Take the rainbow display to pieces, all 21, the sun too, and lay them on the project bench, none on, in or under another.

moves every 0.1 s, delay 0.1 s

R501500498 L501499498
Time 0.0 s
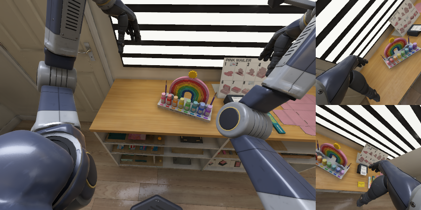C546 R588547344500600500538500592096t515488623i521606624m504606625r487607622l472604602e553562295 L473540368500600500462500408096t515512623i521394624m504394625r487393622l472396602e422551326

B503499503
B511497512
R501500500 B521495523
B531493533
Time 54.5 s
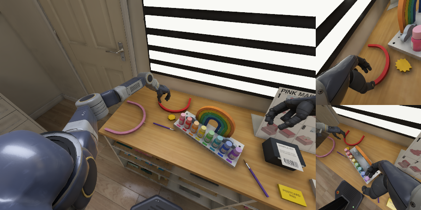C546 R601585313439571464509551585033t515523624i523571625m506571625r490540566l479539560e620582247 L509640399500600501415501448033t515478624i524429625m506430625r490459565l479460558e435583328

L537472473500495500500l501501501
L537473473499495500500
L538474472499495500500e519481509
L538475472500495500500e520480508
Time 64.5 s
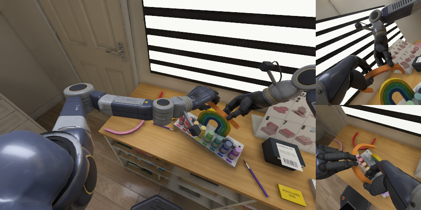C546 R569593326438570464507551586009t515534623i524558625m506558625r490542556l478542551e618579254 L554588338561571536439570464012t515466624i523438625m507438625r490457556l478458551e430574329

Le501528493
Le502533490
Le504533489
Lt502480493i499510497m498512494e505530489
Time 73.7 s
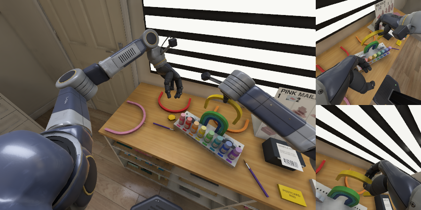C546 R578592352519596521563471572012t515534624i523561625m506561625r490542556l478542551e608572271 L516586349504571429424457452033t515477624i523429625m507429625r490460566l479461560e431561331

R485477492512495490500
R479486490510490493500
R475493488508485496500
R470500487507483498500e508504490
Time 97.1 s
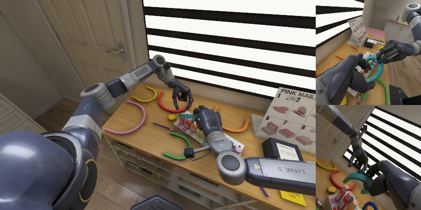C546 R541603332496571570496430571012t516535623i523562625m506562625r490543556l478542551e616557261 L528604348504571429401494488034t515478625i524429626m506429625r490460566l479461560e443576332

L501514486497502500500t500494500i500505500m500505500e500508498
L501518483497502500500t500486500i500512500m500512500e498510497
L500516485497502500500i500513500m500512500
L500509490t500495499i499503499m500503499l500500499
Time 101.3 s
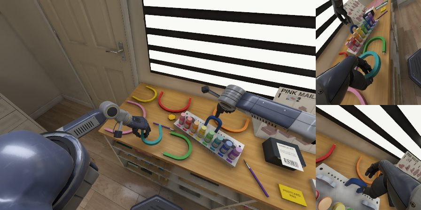C546 R578621352501600501566499575031t515523624i524570625m506570625r490540566l478539559e609555271 L478645332500600497403500477009t514464623i524441625m506440624r489457555l478458551e394596279

L500527498
R500500499500500500500 L500521499t503479492i498510496m500511495
L500511499t501493498i499504499m500504499
R500499499 L500504499t500501500i500499500m500499500
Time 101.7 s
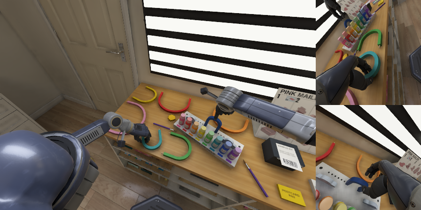C546 R578623353501600500567499574031t515523624i524570625m506570625r490540566l478539559e609556271 L478659332500600500403500478009t514464623i523440625m505440624r489457555l478458551e396601276

Lt500502500i501498500m500498500
Lt500503500i501497500m500497500
Lt500504500i500496500m500496500
L500501499t500508500i500493500m500494500r500502504l500502504
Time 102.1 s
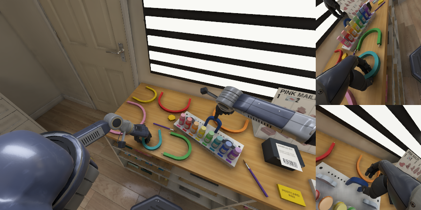C546 R578623353501600500567499574031t515523624i524570625m506570625r490540566l478539559e609556272 L478659332500600500403500477014t514466623i524438625m505437625r489457555l478458551e397602276

Lt501509501i500492501m501497501l500501503
Lt501509501i500492501r500502507l501502506
R501499499 Lt501507501m501499501r500500504l501500503
Lt501506501i501495501r500500504l500500503
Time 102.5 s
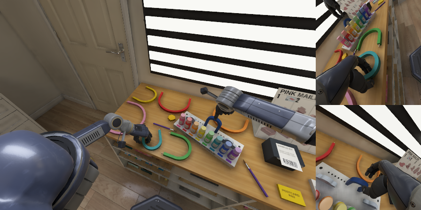C546 R578623353501600500567499574031t515523624i524570625m506570625r490540566l478539559e609556272 L478659332500600500403500478026t515474624i523432625m506434625r490459562l478460556e397602276

Lt500499500i500498500m501500500r500501504l501501503
Lt500492499i500503500m500503499r500501502l501501501
Lt501485497i499506499m500506498r500500498l501500498
Lt502479494i499510498m499509497
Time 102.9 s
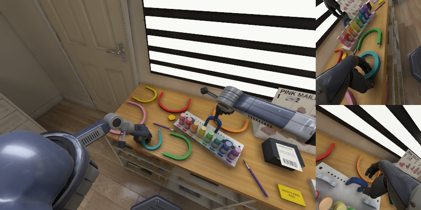C546 R579623353501600500567499574031t515523624i524570625m506570625r490540566l478539559e609556272 L478659332500600500403500477024t515472624i523431625m506435625r490460565l479461558e397602276

R500504499 Lt500505501i501501500m500496501r500500502l500500502
R500510499 Lt499511503r500500502l500500502
R500512499t500508500i500492500m500491500 Lt498513503i501496502m501494502r500500502
Rt500502500i500499500m500498500 Li501496502r500500501l500500501
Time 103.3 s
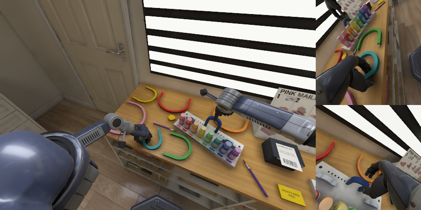C546 R579626353500600500567500575031t515524624i524570625m506570625r490540566l478539559e609557272 L478659332500600500403500477020t516469623i524434625m506434625r490460565l478461559e397602276

R500501499t501513497i499494499m500494498r500500499l500500499 Lt499508501
Rt500503500i500495500m500495500r500500501l501500500 L500500499500500500500
Ri500496500m500496500 Lt500504501i500496501
Rt499499502i500497501m500496501r500500501l500500501 Li500496500
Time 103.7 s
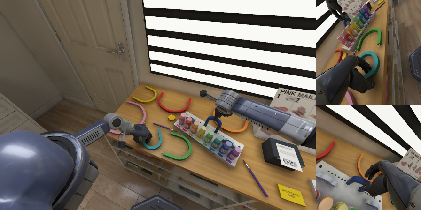C546 R579627353501600500567499574014t516532623i523562625m506562625r490540566l479539559e609558272 L478659332500600500403500477029t514477625i524434626m507432626r490460566l478461560e397602276

Rt499502501i500497500 Lt500501500m499500500
Rt500502500i500499500m500499500 L500500499t501500500
Rt501515495i499492497m500493496r500500498l500500499 Lt501501500m500499500
Rt501511496i499495498m500496497 L500495499t501502500m500498500
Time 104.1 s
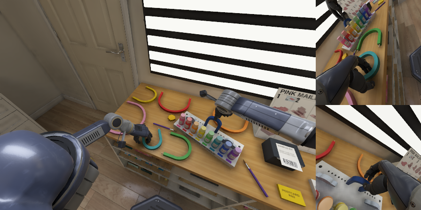C546 R578627353501600500567499574011t515534624i523560625m506559625r490540566l478539560e609558272 L478659332500600500403500477031t514477625i524430626m506431626r490460566l478461560e397602276

Rt500498499i500504500m500504500r500500499 L500488499
Rt499483503i501514502m500514503r500500501l501500501 L500482499t500500499
Rt499482503i501514501m500514502 L500482499t500498500
L501487499t500498500
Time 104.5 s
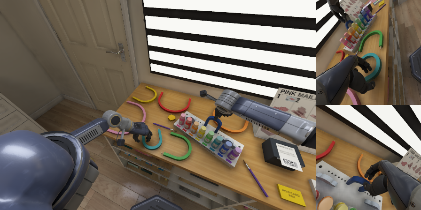C546 R579627353501600500567499574018t515531623i523565625m506565625r490540566l479539559e609558272 L478654332500600500403500477033t515478624i524430626m506430626r490460566l478461560e396600277

Ri500503500
R500502499
R500506499t500504500m500499500
R500508499t500506500i500491500m500490500
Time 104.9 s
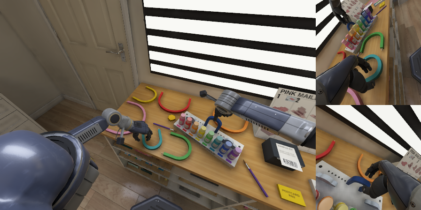C546 R578628353501600500567500574031t515524624i524570625m506570625r490540566l479539560e609559272 L478652332500600500403500477032t515477625i524430626m506430626r490460566l478461560e395599277

R500508499i500489500m500489500
R500505499t500505500i500493500m500495500
Rt500504500i500496500m500497500
Rt500501500i500499500
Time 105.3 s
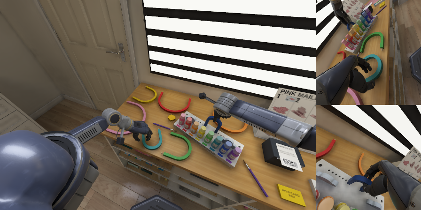C546 R578631353501600500567499574016t515530625i524561625m506562625r490540566l479539560e608561272 L478652332500600500403500477032t515477625i524430626m506430626r490460566l478461560e395599277

Rt502516494i499491497m500491496r500500498l500500498
Rt504529488i497485494m499486493r500500497l500500497
Rt503529487m499486493 L500499499
Rt503528488i497485494m499485493r500500497l501500497
Rt503527489m499486494r500500497
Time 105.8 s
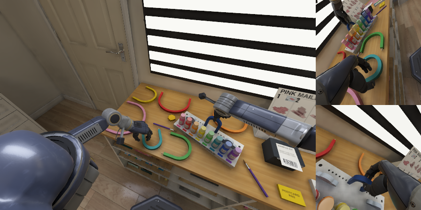C546 R578631353501600500567499575012t515533624i523560625m506560625r490540563l479539557e608561272 L478652332500600500403500477032t515477625i524430626m506430626r490460566l478461560e395599277

Rt503524490i498486495m499487494r500500497l501501498
R500493498t502523491i499487495r500500497l500500498
R500484498t502521492i499488496m500489495l500500498 Lt500501500i500499500m500499500
R500477498502500499500t502519493i499489496m500490495r500501497l500500498 L505495500499500500500
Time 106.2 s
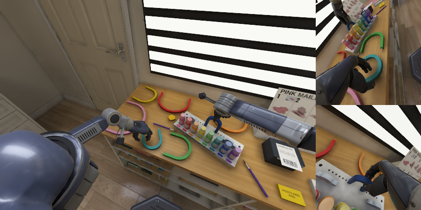C546 R578630352501600500567499575012t515532624i523560625m506559625r491540560l479539554e609560272 L478652332500600500403500477032t515477625i524430626m506430626r490460566l478461560e395599277

R500474498505500496500t502518494i498490497m499491496l500501498e501483498 L512489503496501499500
R500473498509500492500t502517494i498491497 L521480508495501499500
R499474498512500489500r499501499l500501499 L529472512494501500500
R497476496513500487500r499501499l500501499 L533468514491502499500e519486550
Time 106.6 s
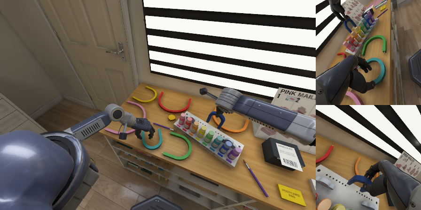C546 R578619353507599508566490574012t515532624i523560625m506559625r491541557l479540552e609554271 L483647334501600495402500478034t515478625i524429626m506429626r490460566l478461560e397598285

R495478495513500487500t502518494i499490496 L533468515488503498500e523483550
R492481494513499489500t502519494m500490496r500501499l500501499 L532467516486503498500
R488484492513496490500t502520493i498489496 L533466517485503498500
R484487489511491492500r500501499 L535465518486503498500
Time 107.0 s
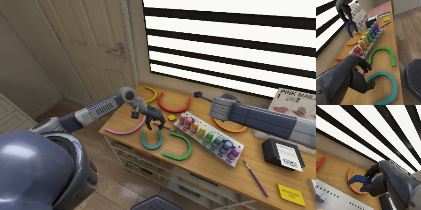C546 R577610351524593527562464570012t515531624i524559625m506559625r490542556l478541551e608549272 L497633341502598478402498482034t515478625i524429626m506429626r490460566l478461560e407592306

R481491487508486495500i498490497e505493493 L535465518487503498500
R479494485507484497500e507494491 L535465517486502498500
R475497483507483498500e505497493 L535465516485502498500
R473498482507483498500t501519494i499491496m499491496 L533467515485503498500
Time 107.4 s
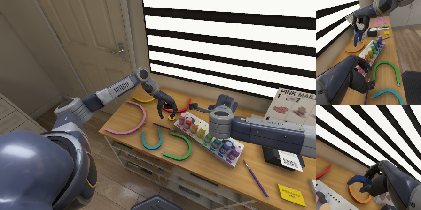C546 R569605347525586545545449573012t515531624i523559625m506559625r490543556l478542550e609547269 L512618348504590457401498487034t515478625i524429626m506429626r490460566l478461560e423584323

R473498483507483498500 L531471514484504498500
R473499483507483497500t501517495i499491497 L530477508485503498500
R473499483507483497500t502519494m500491496e503501497 L529484501488502498500
R473498483507483498500e502500497 L520496494492501499500
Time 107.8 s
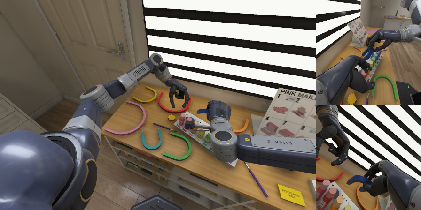C546 R557604340514580559523440576013t514531624i524559625m505559625r490543556l478542550e611548267 L526605353504578437400499493034t515478625i524429626m506429626r490460566l478461560e444577332

R472498483507482498500t502518494e503502496 L508507488494501499500
R475499484506484498500e502502497 L500510489
R479499487505487498500t502517495i498492497m500492497
R486499492503492499500
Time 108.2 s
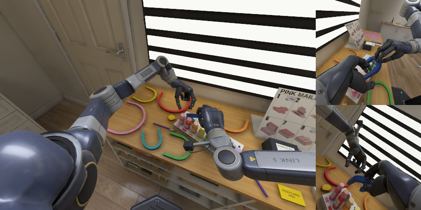C546 R545603334500573568502432573013t514531624i524559625m506559625r490543556l478542550e612548266 L532605350504571430400500494034t515478625i524429626m506429626r490460566l478461560e449579333

Rt502516495 L500500499
R499499499501499500500t502515495i499493497m499492496
Rm499493496
hold
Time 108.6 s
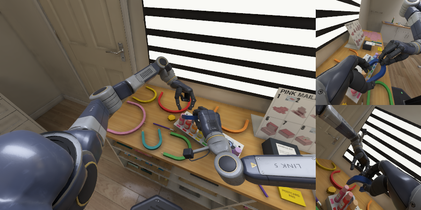C546 R541603332496571571496429571013t515531624i524559625m507559625r490543556l478542550e612548266 L532606350504571430400500494034t515478625i524429626m506429626r490460566l478461560e449579332

Rt502518494i498491497m500492496
Rt502522492i498490496m499490495 L500502496499500500500
Rt503523492i498489496m499489495 L500507492498499499500
L500512487498499499500e492509496
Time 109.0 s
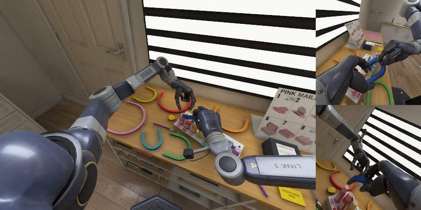C546 R541603332496571571496429571012t515531624i524559625m506559625r490543556l478542550e612548266 L532606350504571429400500494034t515478625i524429626m506429626r490460566l478461560e449580332

L500515484497499499500t500498500i500503500m500503500
Rt502522492 L500514484497498499500t500489500i500511500m500511500
L500512487498498499500t500487500i500513500m500513500
Rt502521493m500490496 L500507492t500489500i500507500m500506500
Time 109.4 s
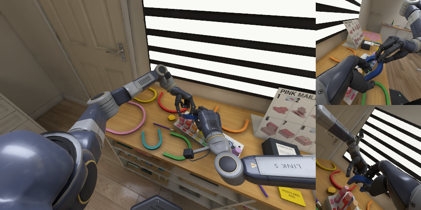C546 R541603332496571571496429571012t515532624i524559625m506559625r490543556l478542550e612548266 L532612344507568427400501492027t515474625i524433626m506433626r490460566l478461560e445585330

Lt500495499i499505499m500505499
Rt502520493i498490496 Lt500494498i499506498m500505498
Rt502519494i498491497 Lt501485494i498510496m500509495r500500497l501500498
Rt502518494m499491496 Lt502477490i498513495m499511494
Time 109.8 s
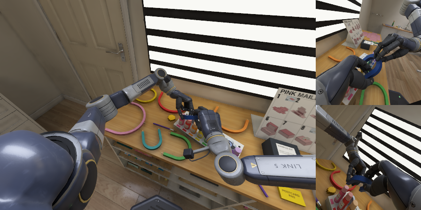C546 R541603332496571571496429571012t515532624i524559625m507559625r490543556l478542550e612549266 L532614342508567426400502491011t515467625i524440626m506441626r490460566l478461560e444587329

Lt502477491m499510495r500500497l501499497
Rt502517494i499491497 Lt503475490i497513495m499511495r500500497l501499497
Lt503474489i497514495m500512495
Lr500500497l500500498
Lt503476490r500500497l500500498
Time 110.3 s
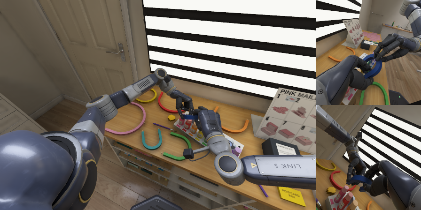C546 R541603332496571571496429571013t515531624i524559625m506559625r490543556l478542550e612549266 L532614342508567426400502491009t515465624i524441625m506442625r490460561l479460555e444587329

Rt502518494 Lt502477491i497513495m499511495l500500498
Lt502479492i497512496m498510495r500499497l500499498
Rt502517495i498492497 Lt502481493i498511496m498509496l500499498
Rt501508498i499496499m500496498 Lt502482493i498510496
R500499498t500499500i500501500m500501500 Lt502483494m500508496r500499499l500499499
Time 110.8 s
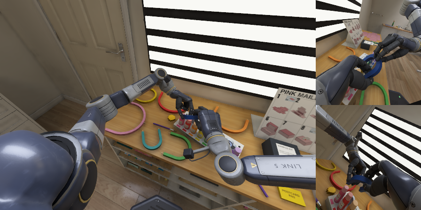C546 R541603332496571571496429571013t515531624i524559625m506559625r490543556l478542550e612549266 L532614342508567426400502491009t515466624i524441626m506441625r490459557l478459552e444587329

Rt500498500i501502500m500502500
R500498498t500497500i500503500m500503500 Lt502481493i498511496m500509496r500499499
R500495494t500497500i500504500m500504500 Lt502479492r500499499
R500490489t500492500i500509500m500510500r500499502l500499501 Lt502478492i498512496m499510496
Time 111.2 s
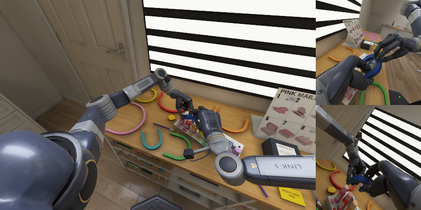C546 R541603332496571571496429571018t515529624i524561625m506562625r490543556l478542550e612548266 L532614342508567426400502491009t515466624i523441625m506442625r490458556l478458551e444587329

R500483484497502500500t500494500i500508500r500498506l501498505e502483493 L500502504
R501478480493503501500t500501500i500502500m500502500r500499504l500498504e500473489 L499506511502499501500t502479492
R506485483490505501500t500495500i500507500m500506500r500498504l500500504e502473486 L492507521504497502500
R514498491488506502500m500506500r500499505l500499504e506485482 L482505530506496502500t502481493i499511496m500509496
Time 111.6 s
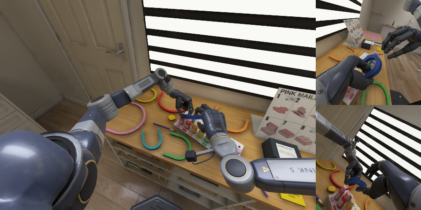C546 R542597326497574567498433574032t515523624i524570625m506570625r490541560l478540554e613541262 L532615345508568427400501491009t515466624i523441626m506442625r490457556l478458551e445587329

R518508499486506502500t500494500i500506500l501499504e510498481 L475502530508494503500
R520514505485507502500r500501503e507499487 L473500525511492505500
R521518508485508503500r500500502l501500502e507504491 L469499522514491506500t502482494i498510496m499508496
R523521510485508503500r500500501e507510492 L464498523515490505500t502483494
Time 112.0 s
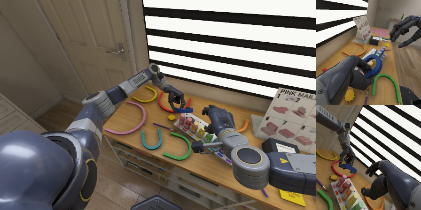C546 R549600324501586551507449586043t515518624i524576625m506576625r490540565l479539559e616538256 L523617357510576436402498482009t515466624i524442626m507442626r490457556l478458551e440583330

R524524511484507503500 L460498525514490505500i498509497
R524524512484507503500 L459500525514490506500e470491491
R522523512485508502500 L463503523514490506500t502481493i498510496e473492490
R518522510485508502500 L467507520514491506500e476495489
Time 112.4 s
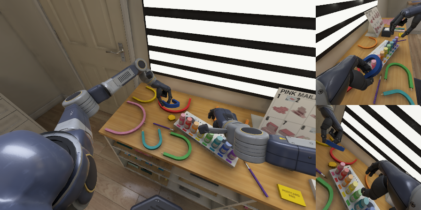C546 R560610329502596529519472594043t515517624i524576625m506576625r490540566l479539560e618539253 L506618369511589456406495466009t515466624i524441626m506442625r490457556l478458551e426579326

R517525508486507502500 L471514517514491505500
R516530507488506502500 L474521515514491505500t502480493m500509496
R511530505491505501500 L481533510513490506500i498511496m500509495
R505524502492504501500e494511513 L490543504514490506500t502480492e488517485
